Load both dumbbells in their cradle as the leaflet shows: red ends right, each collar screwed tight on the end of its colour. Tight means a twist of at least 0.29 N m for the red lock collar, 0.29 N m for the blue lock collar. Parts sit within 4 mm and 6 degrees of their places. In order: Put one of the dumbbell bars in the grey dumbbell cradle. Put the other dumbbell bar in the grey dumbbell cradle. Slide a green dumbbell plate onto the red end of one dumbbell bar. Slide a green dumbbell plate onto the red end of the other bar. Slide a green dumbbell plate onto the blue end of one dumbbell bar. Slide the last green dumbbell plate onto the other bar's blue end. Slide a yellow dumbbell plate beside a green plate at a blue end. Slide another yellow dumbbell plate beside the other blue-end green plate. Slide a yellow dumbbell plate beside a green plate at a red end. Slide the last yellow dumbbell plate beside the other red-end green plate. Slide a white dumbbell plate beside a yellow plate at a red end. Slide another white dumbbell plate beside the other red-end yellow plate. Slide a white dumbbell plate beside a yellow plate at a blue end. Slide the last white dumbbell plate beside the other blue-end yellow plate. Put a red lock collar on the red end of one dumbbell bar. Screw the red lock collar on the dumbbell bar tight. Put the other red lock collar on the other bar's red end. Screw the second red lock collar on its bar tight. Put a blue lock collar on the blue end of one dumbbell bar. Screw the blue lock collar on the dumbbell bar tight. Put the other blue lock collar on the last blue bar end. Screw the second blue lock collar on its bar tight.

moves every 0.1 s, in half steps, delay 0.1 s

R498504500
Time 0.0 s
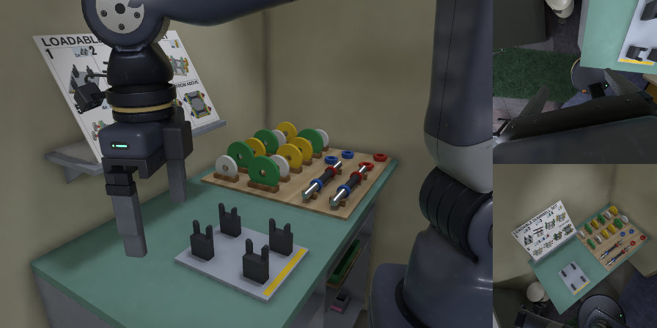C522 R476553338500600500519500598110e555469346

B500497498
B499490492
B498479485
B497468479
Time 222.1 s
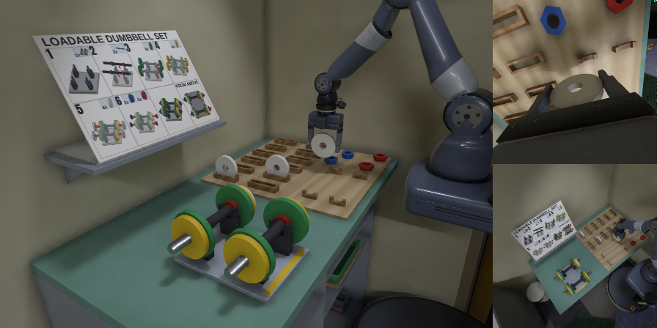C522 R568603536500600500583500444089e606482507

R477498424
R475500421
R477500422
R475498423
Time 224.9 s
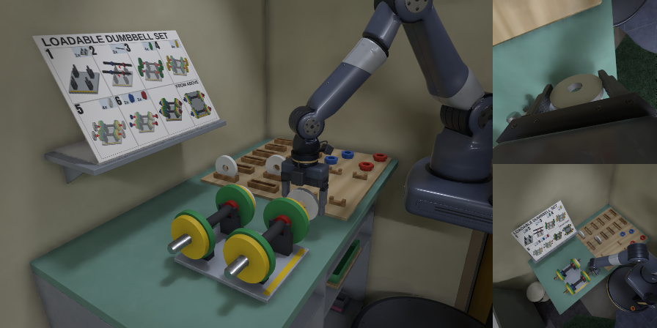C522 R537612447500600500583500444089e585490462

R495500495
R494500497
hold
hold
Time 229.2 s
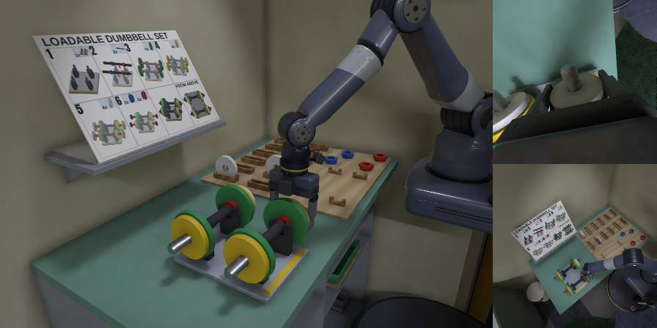C522 R528613434497600496582501443089e582495456

hold
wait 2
R500502502
R501502506
R502500510
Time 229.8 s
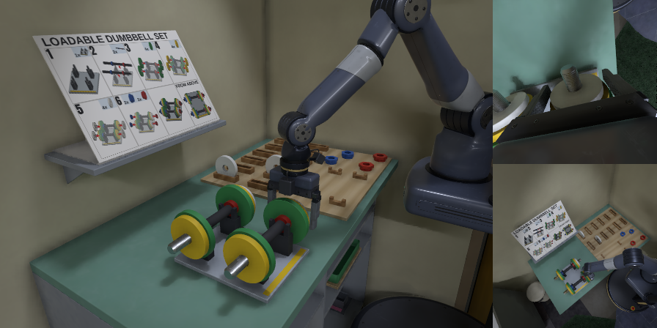C522 R528613434497600496582501442103e582495456

R506498515
R509492522500496498500
R512486530500492498500
R512478538500488498500
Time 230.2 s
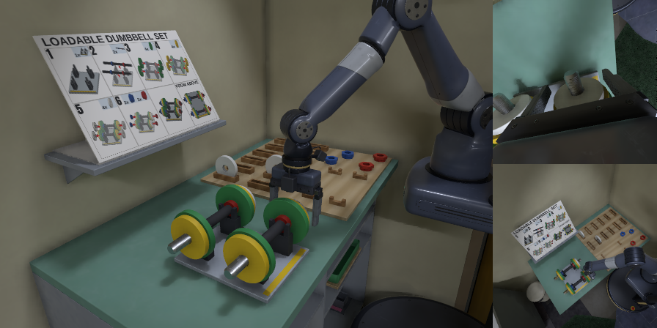C522 R530611437497600497582500443103e583493457

R514470544502484498500
R513462550502478498500
R512456556502474498500
R512454558504472499500
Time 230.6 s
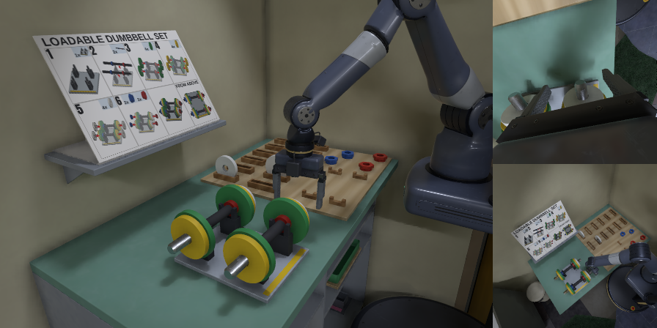C522 R533604447498600497589500454103e588488463

R512456556504470499500
R506464553502468498500
R501472551502468498500
R497482548504468501500
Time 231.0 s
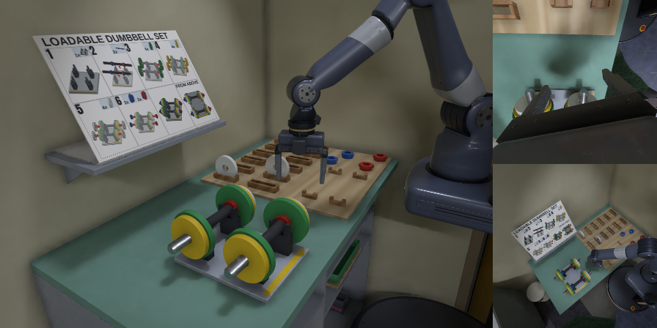C522 R536595459499600499597500475103e594482469

R494490544504466501500
R490496541504464501500
R488500539504464501500
R488502537502464500500
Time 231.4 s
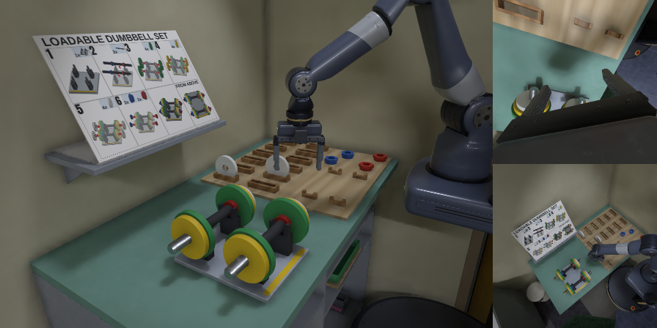C522 R535591468499600501600501501103e596481473

R486502536502464500500
R486500538502466502500
R488502539504464503500
R488502539504464501500
